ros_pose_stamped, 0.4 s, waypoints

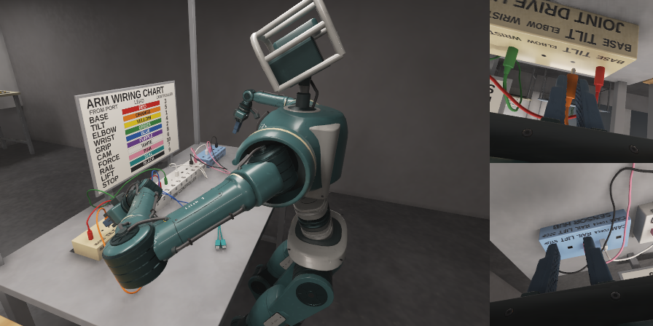R 446 -581 193, 34 0 -94, 0 100 0, 30. L 551 232 99, 76 0 -65, 0 100 0, 13. Base. Camera -63 753 598, 30 -87 -39, -94 -33 3
right_pose: {position: {x: 0.4459, y: -0.5809, z: 0.1932}, orientation: {x: 0.001, y: 0.985, z: 0.001, w: 0.175}}
right_gripper: {position: 0.0299}
left_pose: {position: {x: 0.5511, y: 0.2319, z: 0.0991}, orientation: {x: -0.002, y: 0.907, z: 0.001, w: 0.421}}
left_gripper: {position: 0.0126}
base: {forward: 0.0000, left: 0.0000, turn_left: 0.000}

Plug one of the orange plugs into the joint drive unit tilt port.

right_pose: {position: {x: 0.4460, y: -0.5809, z: 0.1932}, orientation: {x: 0.000, y: 0.985, z: 0.000, w: 0.175}}
left_pose: {position: {x: 0.5686, y: 0.2327, z: 0.0896}, orientation: {x: -0.001, y: 0.904, z: 0.003, w: 0.427}}
left_gripper: {position: 0.0000}
base: {forward: 0.0000, left: -0.0001, turn_left: 0.000}
